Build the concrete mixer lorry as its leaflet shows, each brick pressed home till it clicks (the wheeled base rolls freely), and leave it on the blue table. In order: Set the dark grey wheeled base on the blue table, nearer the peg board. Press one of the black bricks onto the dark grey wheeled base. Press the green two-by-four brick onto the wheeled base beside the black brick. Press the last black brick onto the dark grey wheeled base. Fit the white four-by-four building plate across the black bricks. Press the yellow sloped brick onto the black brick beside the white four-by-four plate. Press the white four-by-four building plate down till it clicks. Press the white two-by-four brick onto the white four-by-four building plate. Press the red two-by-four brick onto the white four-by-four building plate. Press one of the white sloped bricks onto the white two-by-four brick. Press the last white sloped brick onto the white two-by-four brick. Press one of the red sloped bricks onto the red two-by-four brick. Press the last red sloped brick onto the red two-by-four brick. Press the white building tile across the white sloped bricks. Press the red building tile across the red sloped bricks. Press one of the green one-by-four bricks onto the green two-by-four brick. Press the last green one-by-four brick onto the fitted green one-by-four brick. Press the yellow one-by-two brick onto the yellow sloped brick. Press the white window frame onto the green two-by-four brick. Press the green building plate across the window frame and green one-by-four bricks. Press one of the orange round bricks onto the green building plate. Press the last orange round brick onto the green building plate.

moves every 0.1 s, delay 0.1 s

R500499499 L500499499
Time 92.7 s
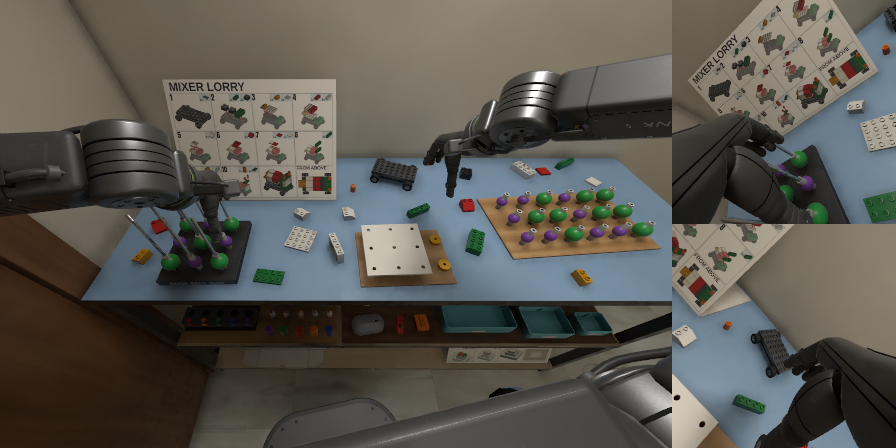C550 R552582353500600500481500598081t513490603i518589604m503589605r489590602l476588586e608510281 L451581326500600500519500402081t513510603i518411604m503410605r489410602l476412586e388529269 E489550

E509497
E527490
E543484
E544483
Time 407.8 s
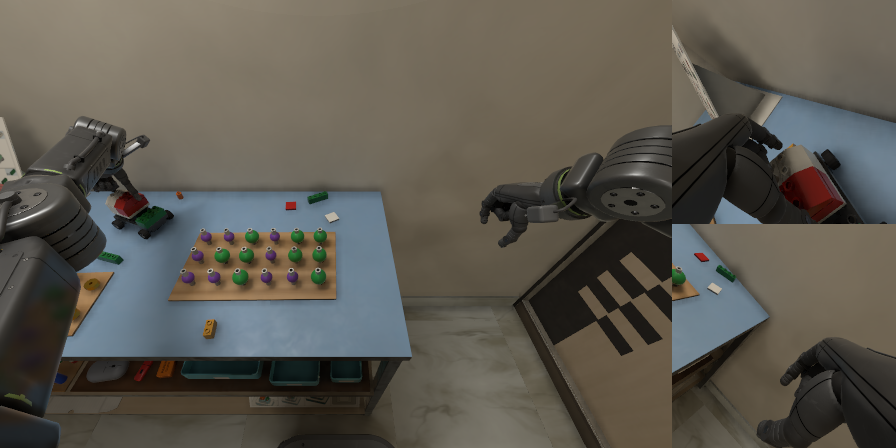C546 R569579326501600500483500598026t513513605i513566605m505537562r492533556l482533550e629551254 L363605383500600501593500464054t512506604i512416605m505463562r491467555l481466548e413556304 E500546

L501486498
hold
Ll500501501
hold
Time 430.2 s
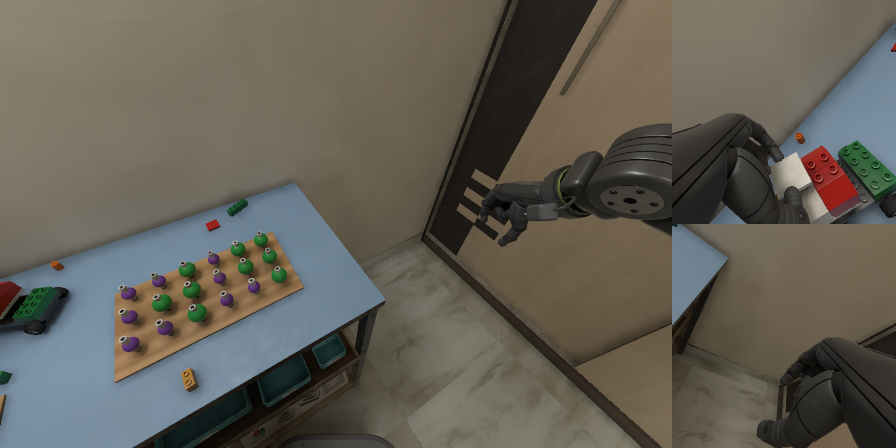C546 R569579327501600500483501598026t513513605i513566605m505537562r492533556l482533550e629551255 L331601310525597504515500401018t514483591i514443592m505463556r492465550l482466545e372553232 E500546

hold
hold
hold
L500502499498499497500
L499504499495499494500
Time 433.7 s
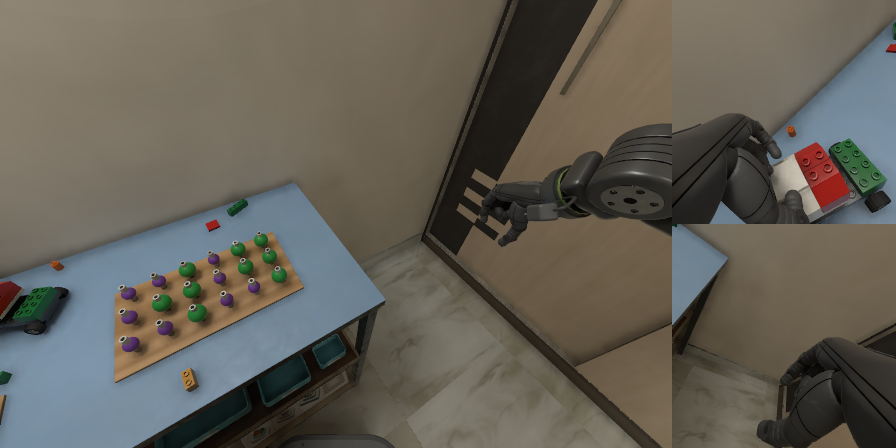C546 R569579327501600500483501598026t513513605i513566605m505537562r492533556l482533550e629551255 L331603309533594496517490402021t514484590i514438592m505464562r491466555l482467549e372553238 E500546

L502499498503499520500i501505500
L502498499503499521500t500496500i500502500
L502498499503499522500t499504499i500502499
Re501500500 L502498500503499518500t499505500i500502500e503501478
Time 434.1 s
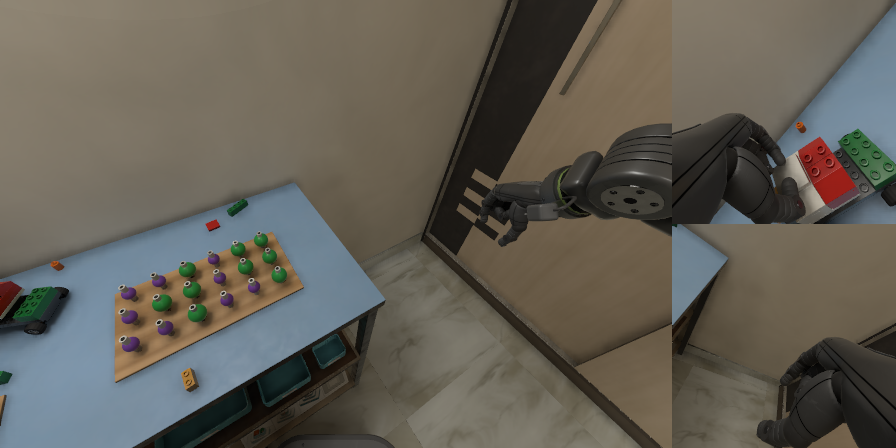C546 R569579327501600500483501598026t513513605i513566605m505537562r492533556l482533550e629551255 L331603309514599498519495402007t514474591i515446592m505464562r491466555l482467550e372553230 E500546

L502498499503500512500t500499500i500502500
Lt501497500
L501499499501500502500t501496500
L501501499t500500499i500502500
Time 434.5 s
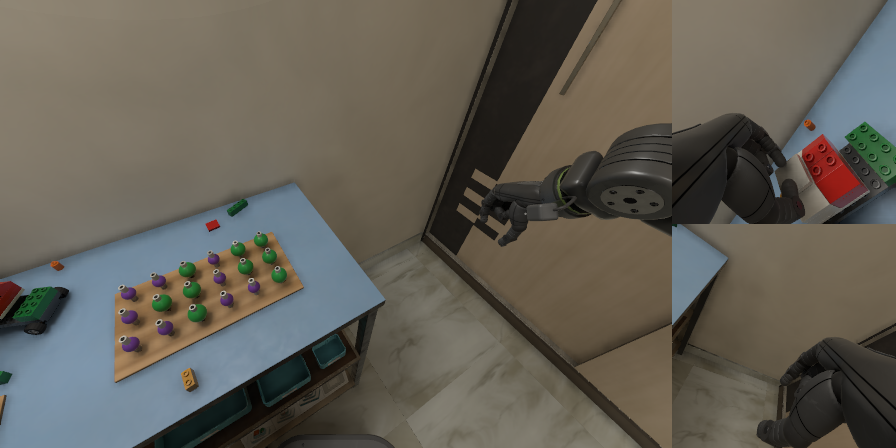C546 R569579327501600500483501598026t513513605i513566605m505537562r492533556l482533550e629551255 L331603309500600501520500402007t514475590i515448592m505464562r491466555l482467550e373553224 E500546

L500504499t500497499i501505498m500500499r500500499l501500499
L500506499t500501500i500501500m500500501r500500501l501500500
L500506499t501497499i501503498m499500500r500500499
L501506499t500499501i499497501m500500501r500500501l500500501
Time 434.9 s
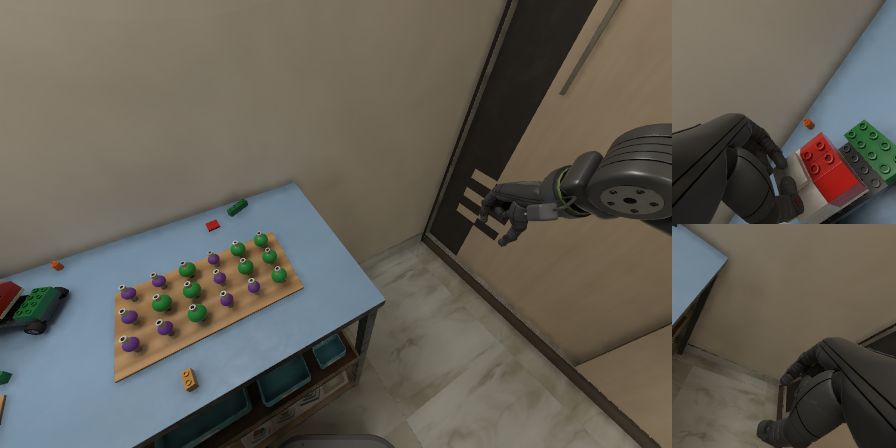C546 R569579327501600500483501598026t513513605i513566605m505537562r492533556l482533550e629551255 L331604309500600500520500402004t514474590i515451591m505464562r491466555l482467549e373553224 E500546

L501506499
L501506499
L500508500i499497502
L500510500i499497502
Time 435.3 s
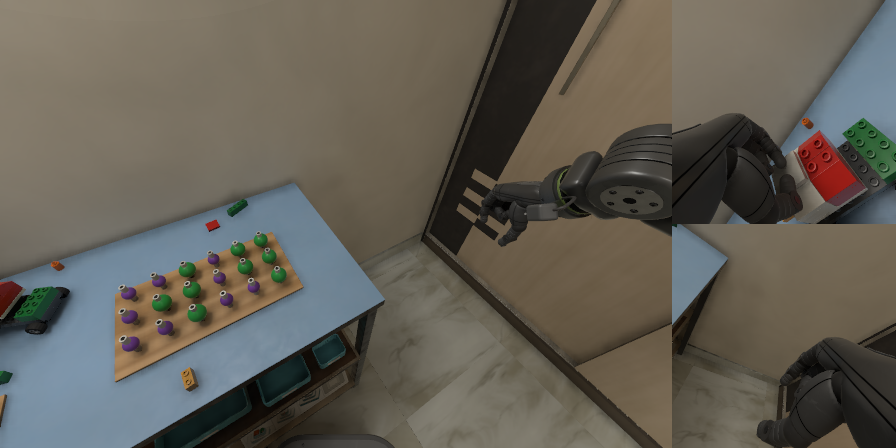C546 R569579327500600500483500598026t513513605i513566605m505537562r492533556l482533550e628551256 L331605310500600501520501402002t514472589i515450590m505464562r491466556l482467550e372553224 E500546

L499511500i499496503
Lt500501502
L499510500t500502502
L499508500t500502503i499495504
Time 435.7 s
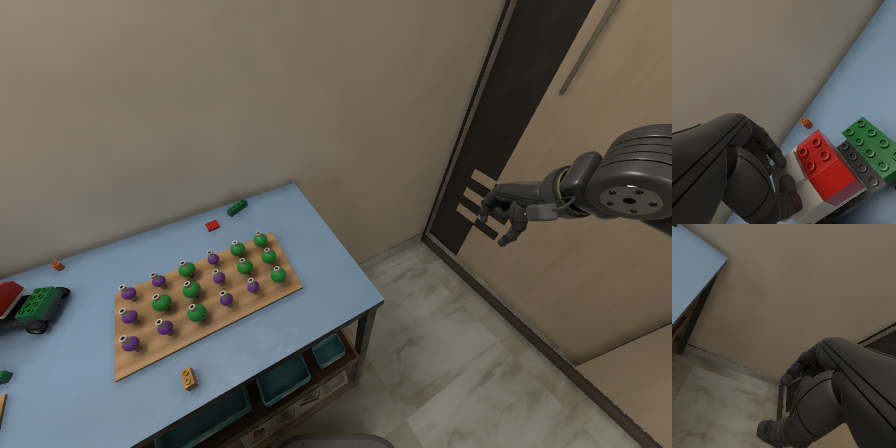C545 R568579327500600500483500598026t513513605i513566605m505537562r492533556l482533550e628551256 L330606310500600501520501402002t514471589i515450590m506464562r491466556l482467550e372553225 E500546

L499505500
L499502500
L498499500t500503503i498494504
L499494500
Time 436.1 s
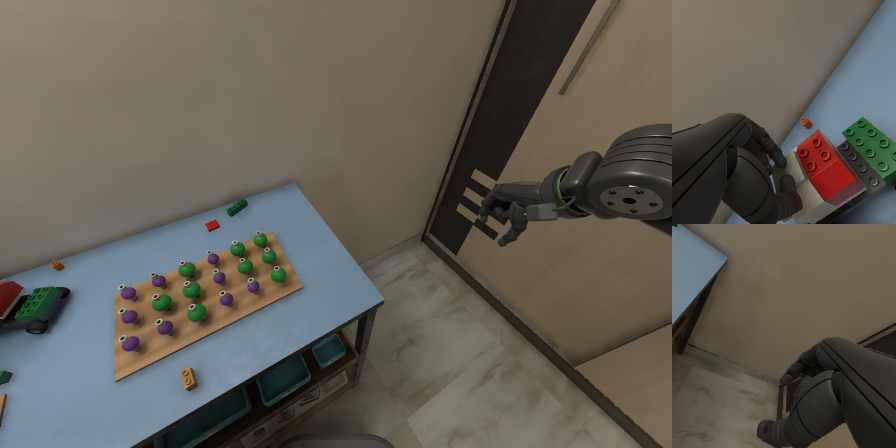C546 R568579327500600500483500598026t513513605i513566605m505537562r492533556l482533550e628551256 L331605310500600501520501402002t514471590i515450591m506464562r491466556l482467550e372553225 E500546

L499488499
L500484499
L501482499t500499499i500500499
L501485499i501503498
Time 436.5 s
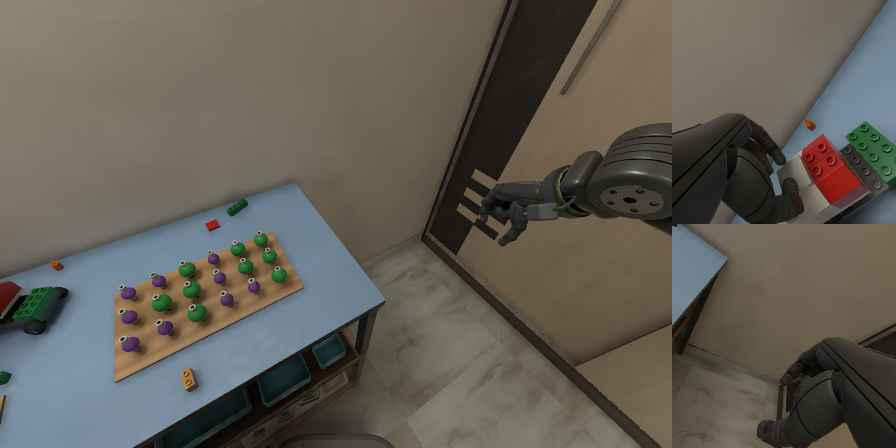C546 R569579327501600500483501598026t513513605i513566605m505537562r492533556l482533550e629551255 L331602309500600500520500402008t514474592i514444594m506464562r491466556l482467550e373553224 E500546

Li501504498
Lt500499499
Li500502499
hold
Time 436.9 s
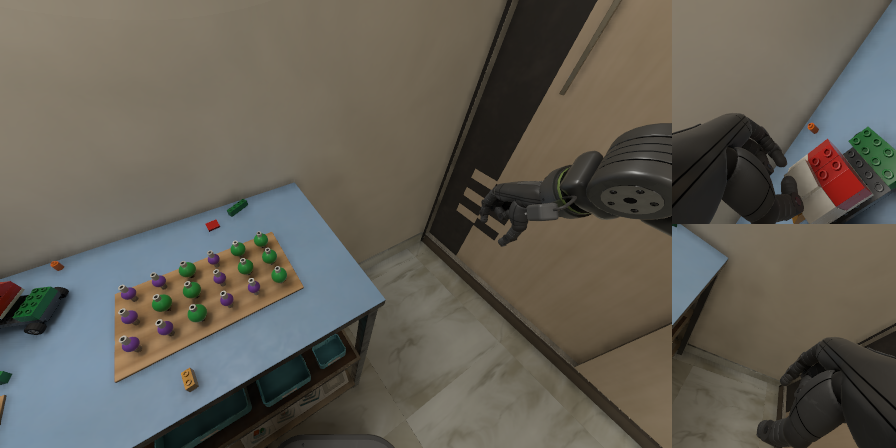C546 R569579327501600500483500598026t513513605i513566605m505537562r492533556l482533550e629551255 L331600310500600500520500402004t514472591i515448592m506464562r491466556l482467550e373552224 E500546

hold
L501498499t500504500i500497500
L503496500t499509500i499491500
L511488507500499499500t499514501i498486500
L522482516500497498500t497513501i498487500
L536486527501495497500t498509500
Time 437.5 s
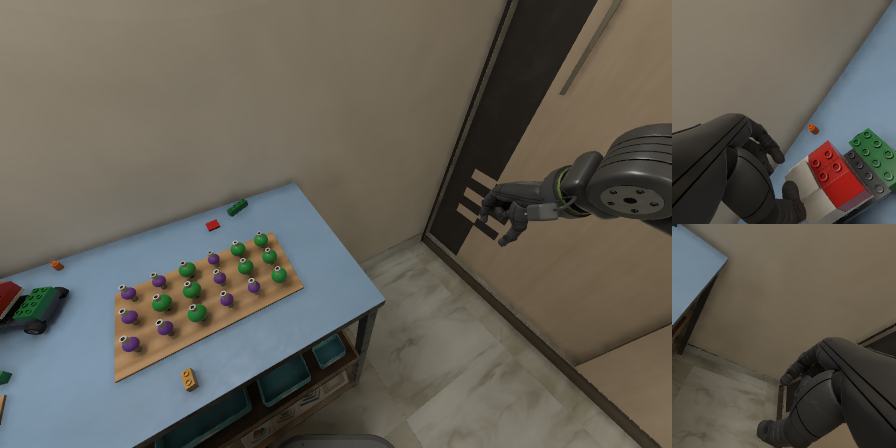C546 R569579327501600500483501598026t513513605i513566605m505537562r492533556l482533550e629551255 L331599310500600500520500402015t514480591i514441592m506464562r491466556l482467550e373552224 E500546

L545496535501493497500
L551507539501492496500t500502499
L553514541501492495500t501501500
L554516541502492495500
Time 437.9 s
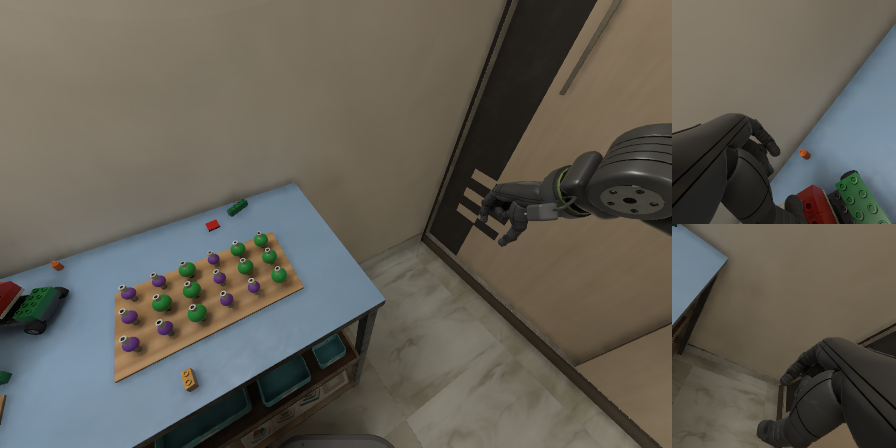C546 R569579327501600500483501598026t513513605i513566605m505537562r492533556l482533550e629551255 L343596320503600501526500404028t512489591i513433592m506464562r491466556l482467550e372551227 E500546

L555517541502492495500
L555518541503492495500
L555518541503492495500
L554518541503492495500
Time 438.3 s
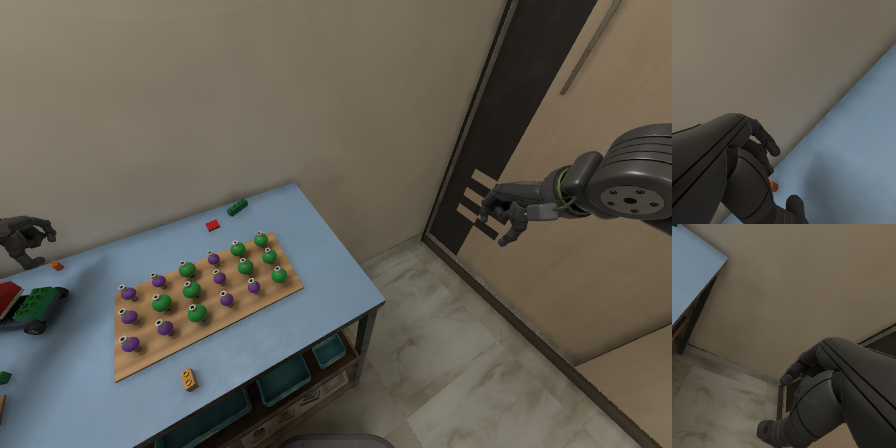C546 R569579327501600500483501598026t513513605i513566605m505537562r492533556l482533550e629551255 L360602333508600503535500406028t513489591i513433592m506464562r491466556l482467550e372552235 E500546

L554518542502492496500
L554518542502492496500e506505546
L555518542502492496500e509505549
L554517541503492495500e512504549
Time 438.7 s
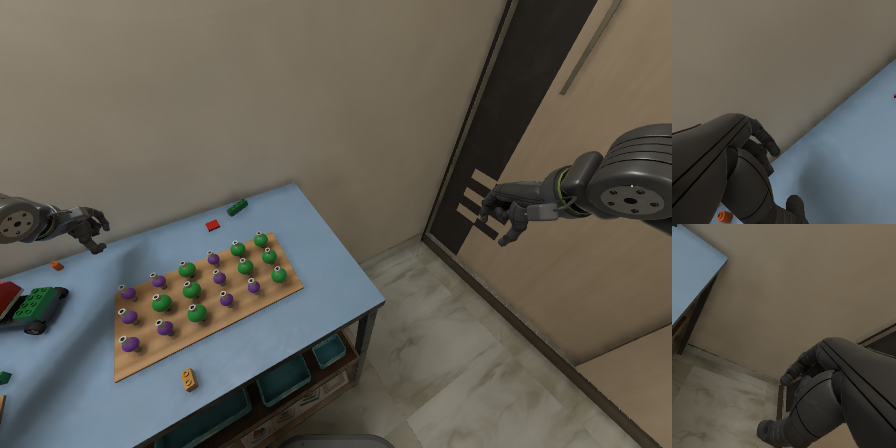C546 R569579327501600500483500598026t513513605i513566605m505537562r492533556l482533550e629550255 L375607345512599505542500409028t513489591i513433592m506464562r491466556l482467550e373554248 E500546

L554517541503492496500
L554517541503492496500
L554517541503492496500
L552517540503492496500
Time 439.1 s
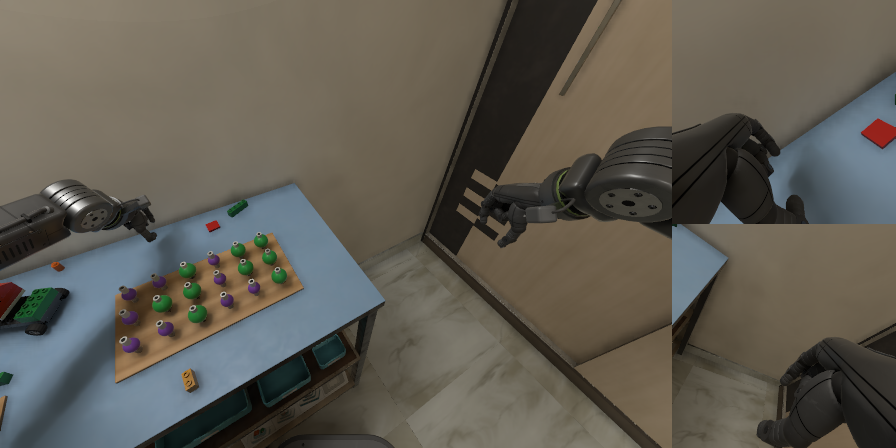C546 R569580327501600500483501598026t513513605i513566605m505537562r492533556l482533550e629551255 L393614359517598509550500414028t513489591i513433592m506464562r491466556l482467550e377556263 E500546

L550516537504492496500
L543514532503493497500e526510540
L535511525503495498500e523507533
L523507516
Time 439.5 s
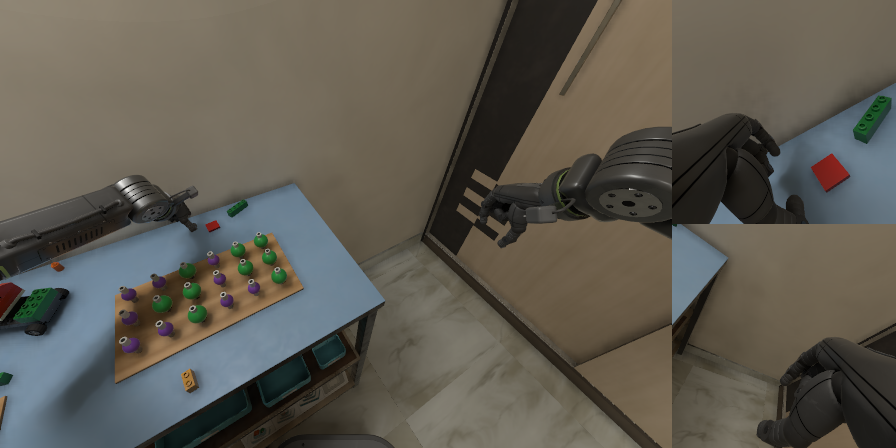C546 R569580327501600500483501598026t513513605i513566605m505537562r492533556l482533550e629551254 L409619372520597514557500418028t513489591i513433592m506464562r491466556l482467550e385560278 E500546

L512503508501498499500
hold
hold
hold
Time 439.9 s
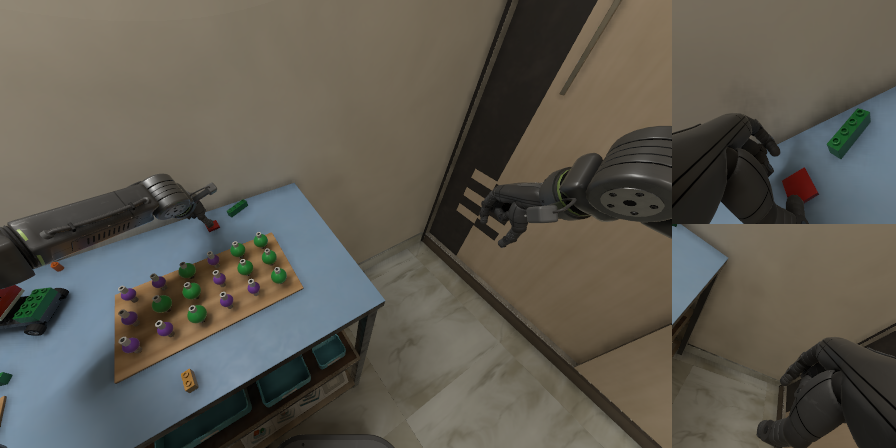C546 R569579326501600500483500598026t513513605i513566605m505537562r492533556l482533550e628551254 L415621376521597515560500420028t513489591i513433592m506464562r491466556l482467550e388561283 E500546

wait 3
L499499499
hold
hold
L498508499
L498517499500501500500
L498524499
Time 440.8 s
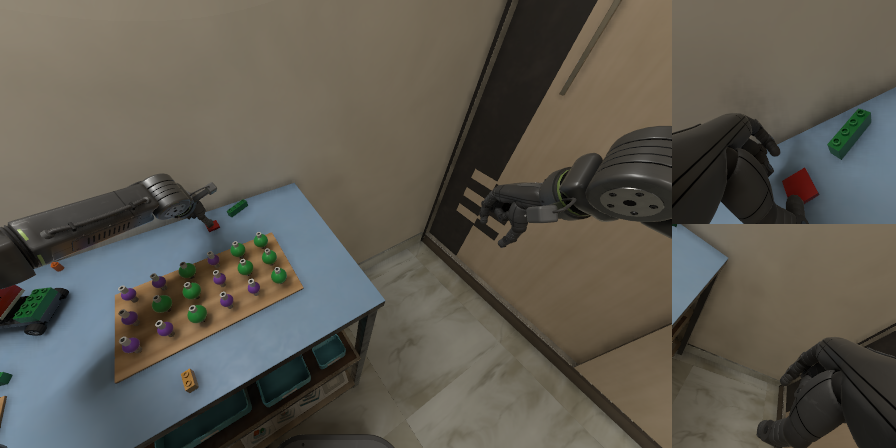C546 R569579327501600500483500598026t513513605i513566605m505537562r492533556l482533550e629551255 L414621376521597516560500420028t513489591i513433592m506464562r491466556l482467550e388561283 E500546

L499526499
L499521499
L500516499
L500509499
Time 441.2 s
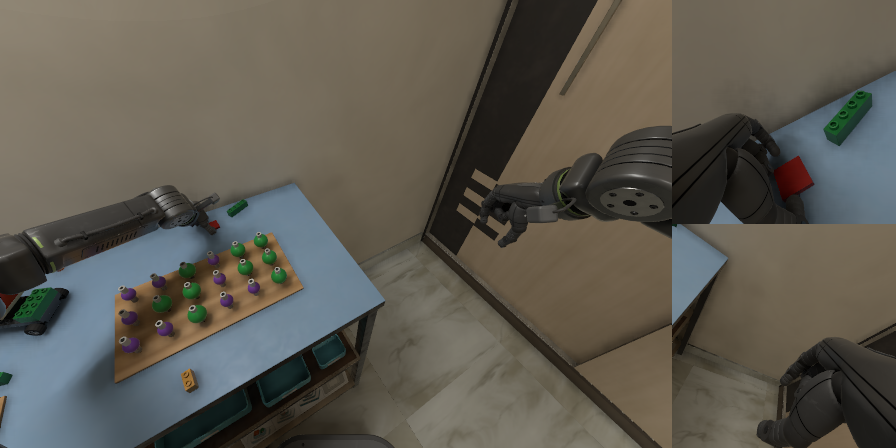C546 R569579327501600500483500598026t513513605i513566605m505537562r492533556l482533550e629551254 L414629376521597515559500419028t513489591i513433592m506464562r491466556l482467550e389564284 E500546

hold
Lt499500500
hold
hold
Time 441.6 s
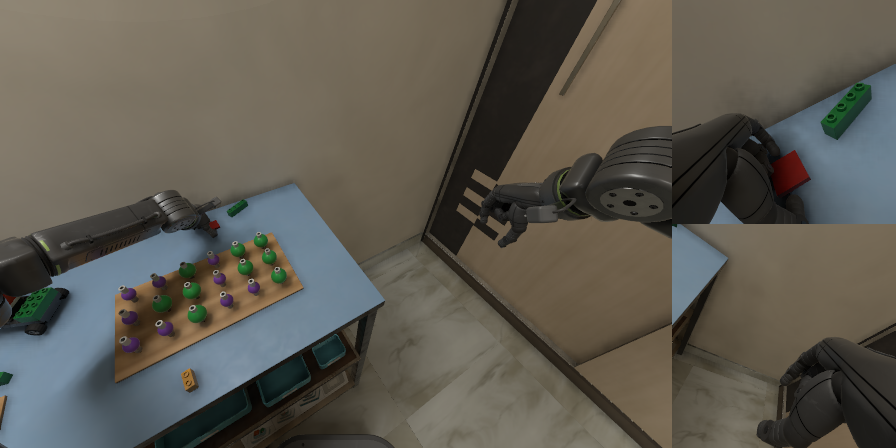C546 R569579327500600500483500598026t513513605i513566605m505537562r492533556l482533550e628551255 L414631376521597515559500419028t513489591i513433592m506464562r491466556l482467550e390565284 E500546

Lt501494500i501505500
hold
L500501499i501505500
Li500505500
Li500505500
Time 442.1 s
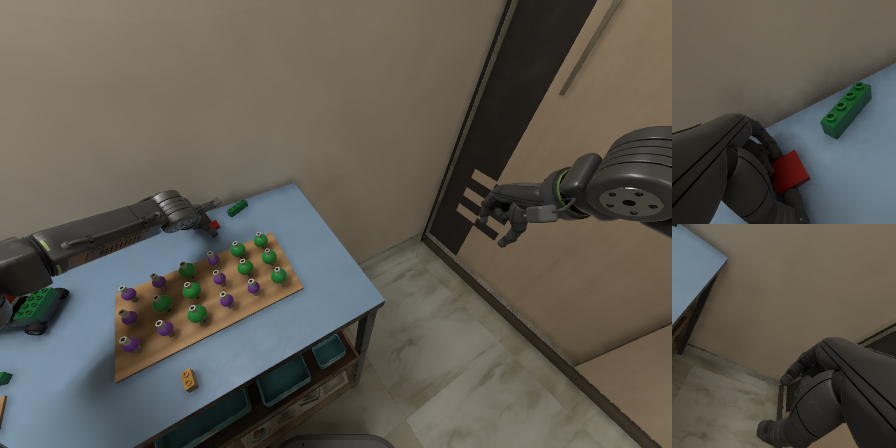C546 R569579327500600500483500598026t513513605i513566605m505537562r492533556l482533550e628551255 L414631376521597515559500419022t514484591i514437591m506464562r491466556l482467550e390565284 E500546

L499500499i500505500
Lt499504500i500505500
Lt499501500i500501500
Lt499497499i500503499m500500498r500500498l500500499
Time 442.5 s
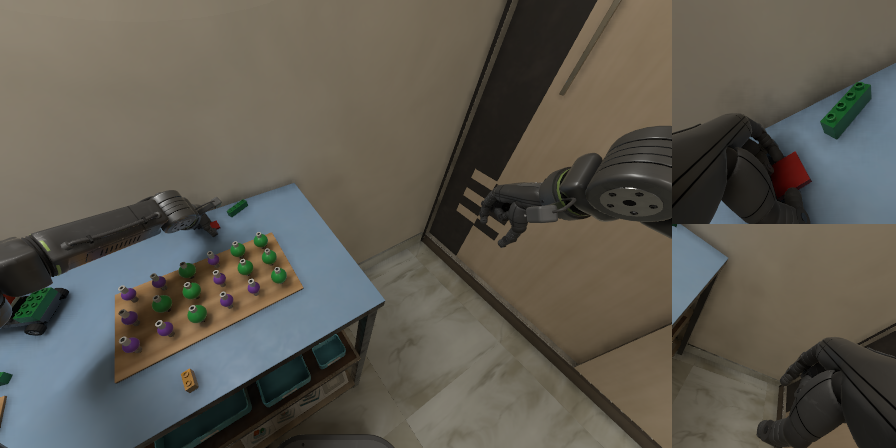C546 R569579327500600500483500598026t513513605i513566605m505537562r492533556l482533550e628551255 L414631376521597515559500419019t514485590i514442592m506464562r491466556l482467550e390565284 E500546

Lt500494499m500500497l501500498
Lr500500497
Lt501495499i501506498m500500497l501500498
Lt501497500i501505499m500500497r500500498l500500498
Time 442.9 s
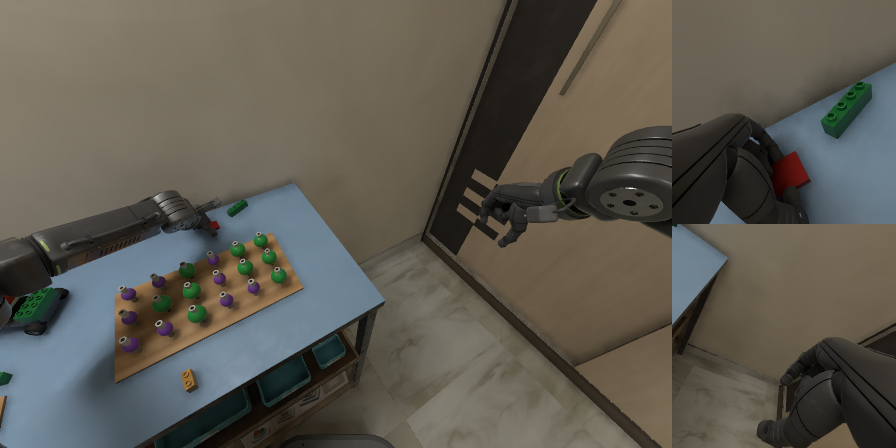C546 R569579327500600500483500598026t513513605i513566605m505537562r492533556l482533550e628551255 L414631376521597515559500419017t514482590i514442591m506464560r491466553l483467548e390565284 E500546

Lt500499500i500504499r500500498l500500498
Lm500500498r500500498
L500498500t500498499r500499498l500499499
L500494500
L500480500501501501500t500499499
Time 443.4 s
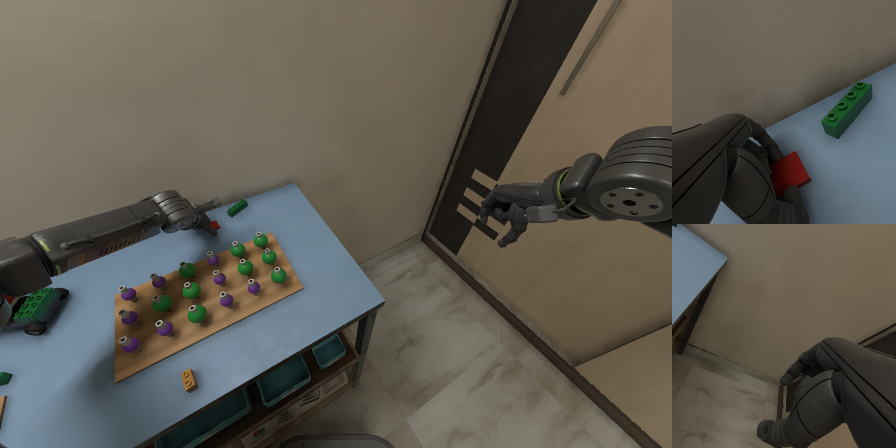C546 R569579327501600500483500598026t513513605i513566605m505537562r492533556l482533550e628551255 L414631376521597515559500419017t514482591i514442592m506463556r492466551l482467546e390565284 E500546

L500460499501502500500
L498443497500504500500m500500501e489477490
L495433493500506500500e487471488
L485437485500508500500t499498499e482474478
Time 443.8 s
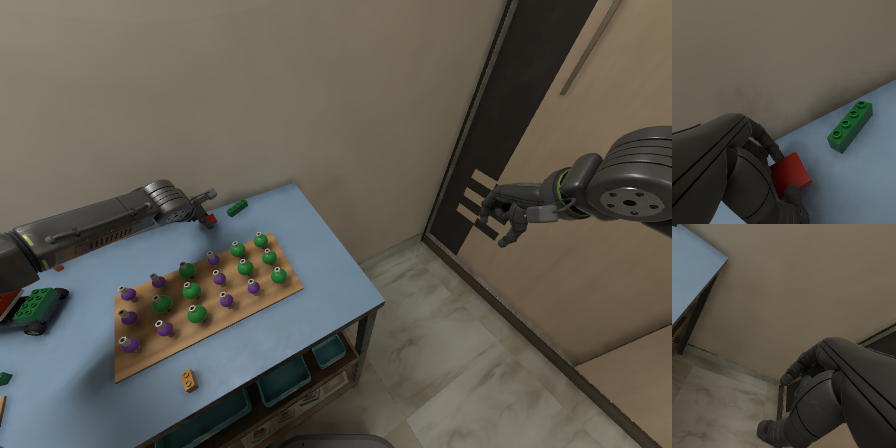C546 R569579326501600500483501598026t513513605i513566605m505537562r492533556l482533550e629551254 L414622376521597516558501419017t514482591i514442592m506464556r492465550l482466546e388562282 E500546

L472448473500509500500
L459464463500509500500t500497499i501505499m500499499
L450478455500509500500i501505498m500499498r500499499l500500499
L446489452499509500500t500496498i501506498m500500498r500499498l500499498
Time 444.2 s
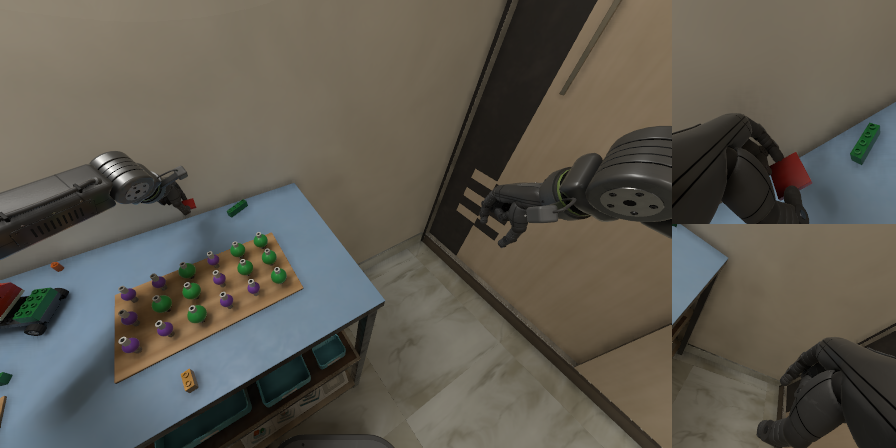C546 R569579326500600500483501598026t513513605i513566605m505537562r492533556l482533550e628551254 L407605370522597514551501414017t514482591i514442592m506463557r492465550l482466546e381555273 E500546

L444495450499509500500m500500498
L444498450499510500500m500500498r500499498
L444499450500509500500l500500499
L444499450500509499500
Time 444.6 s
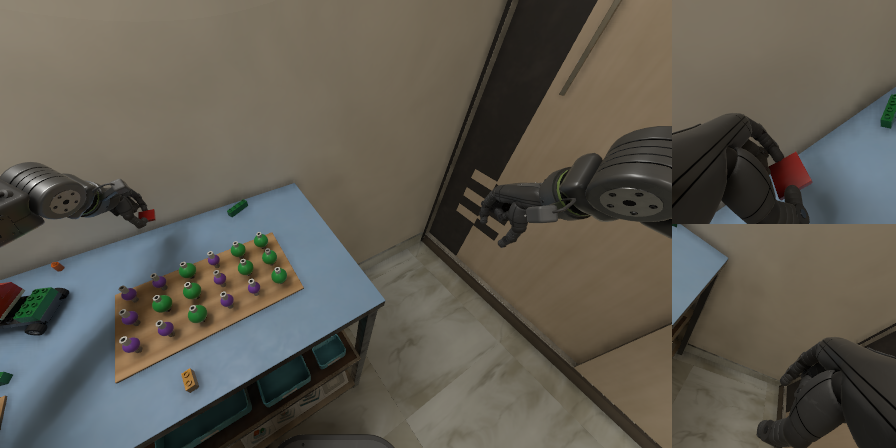C546 R569579327500600500483501598026t513513605i513566605m505537562r492533556l482533550e629551255 L390602355523597511542500409017t514482591i514442592m506463554r492464548l482465544e374553255 E500546

L444499450500509500500
L444499450500509500500
L444499450500509500500
L445499450500509500500e499500465
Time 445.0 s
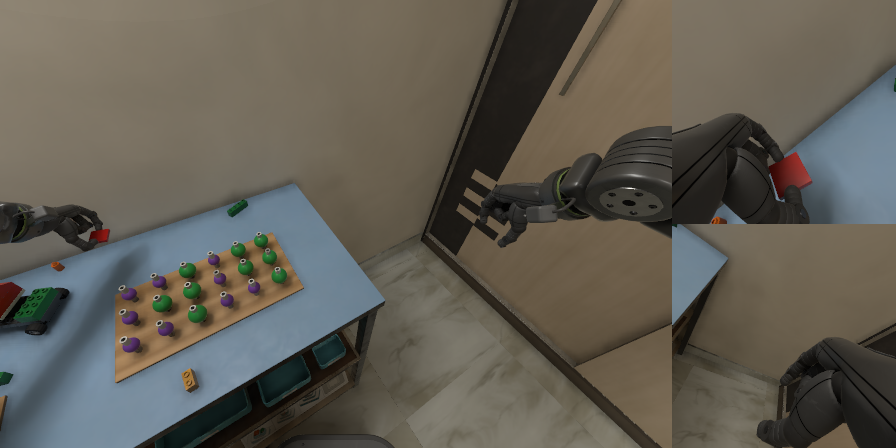C546 R569579327500600500483500598026t513513605i513566605m505537562r492533556l482533550e629551255 L373602340524597509533500406017t514482591i514442592m506463554r492464548l481465543e372552239 E500546

L445499450500509500500e500501470
L446499451500509500500e501503476
Re501501501 L447499453500509500500e502504482
L452499457500508500500
